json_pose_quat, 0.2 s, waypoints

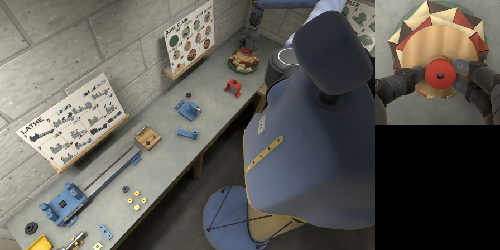R 48 -1004 991, 0 0 -100, 67 -74 0, 38, tips 0 -29 176, 15 30 178, -15 33 178. Base. Camera 370 380 2106, 4 -53 -84, -100 -8 0
{"arm": {"position": [0.048, -1.004, 0.991], "rotation": [0.002, -0.933, -0.361, -0.001], "gripper": 0.038, "thumb": [0.000, -0.029, 0.176], "index": [0.015, 0.030, 0.178], "middle": [-0.015, 0.033, 0.178]}, "base": [0.000, 0.000, 0.000]}

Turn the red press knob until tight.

{"arm": {"position": [0.047, -1.003, 0.991], "rotation": [0.002, -0.931, -0.364, -0.001], "gripper": 0.066, "thumb": [0.000, -0.044, 0.176], "index": [0.015, 0.046, 0.178], "middle": [-0.015, 0.044, 0.178]}, "base": [0.000, 0.000, 0.001]}
